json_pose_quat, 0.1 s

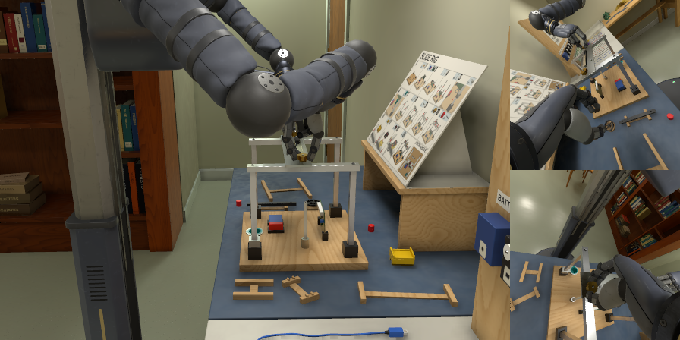R 363 -116 1076, 0 0 -100, -85 53 0, 16, tips 15 31 124, 24 62 125, 6 62 125, -10 41 57, -21 40 52. L 358 261 1042, 2 -14 -99, -14 98 -14, 33, tips 15 -23 124, 23 -70 125, 6 -71 125, -10 -40 66, -22 -39 59. Base. Camera 251 -1112 1362, 1 95 -30, 100 -2 -2
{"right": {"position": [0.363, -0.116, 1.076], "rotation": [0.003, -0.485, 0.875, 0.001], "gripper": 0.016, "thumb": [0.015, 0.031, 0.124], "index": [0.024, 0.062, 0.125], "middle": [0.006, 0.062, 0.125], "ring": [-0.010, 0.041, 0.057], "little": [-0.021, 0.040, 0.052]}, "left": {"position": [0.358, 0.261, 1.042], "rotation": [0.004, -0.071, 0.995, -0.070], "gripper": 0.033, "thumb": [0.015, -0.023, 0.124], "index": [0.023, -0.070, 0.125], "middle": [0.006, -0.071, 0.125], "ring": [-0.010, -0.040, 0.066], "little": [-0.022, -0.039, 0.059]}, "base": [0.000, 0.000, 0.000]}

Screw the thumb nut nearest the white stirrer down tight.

{"right": {"position": [0.364, -0.116, 1.076], "rotation": [0.003, -0.403, 0.915, 0.000], "gripper": 0.001, "thumb": [0.016, 0.043, 0.121], "index": [0.023, 0.054, 0.123], "middle": [0.006, 0.057, 0.123]}, "left": {"little": [-0.021, -0.039, 0.059]}}
